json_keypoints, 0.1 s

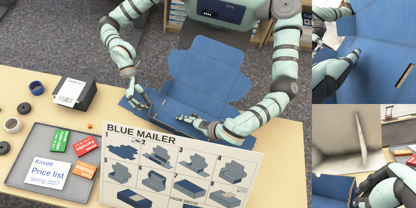R 604 -139 842, 13 81 -57, 99 -15 0, 3, tips 12 31 105, 18 47 106, 4 47 105. L 610 54 760, 2 -14 -99, 33 94 -12, 24, tips 47 -88 62, 22 -120 82, 4 -129 86. Base. Camera 1126 69 1717, -52 -17 -84, -34 94 2
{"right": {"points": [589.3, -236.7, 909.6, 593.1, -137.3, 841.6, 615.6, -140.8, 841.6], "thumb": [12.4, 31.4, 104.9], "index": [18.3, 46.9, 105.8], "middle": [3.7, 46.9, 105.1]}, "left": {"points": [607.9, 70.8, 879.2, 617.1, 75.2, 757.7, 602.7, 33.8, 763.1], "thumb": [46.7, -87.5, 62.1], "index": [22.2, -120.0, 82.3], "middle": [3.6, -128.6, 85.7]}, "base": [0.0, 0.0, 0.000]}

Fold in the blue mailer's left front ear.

{"right": {"points": [592.9, -223.5, 912.0, 596.1, -123.8, 844.2, 619.5, -127.5, 844.1], "thumb": [13.6, 30.7, 105.1], "index": [18.3, 46.8, 105.8], "middle": [3.2, 46.7, 105.1]}, "left": {"points": [607.5, 65.7, 869.7, 615.6, 70.1, 749.1, 605.9, 42.2, 751.1], "thumb": [46.8, -87.8, 62.2], "index": [23.2, -120.0, 80.3], "middle": [5.7, -106.0, 103.4]}}
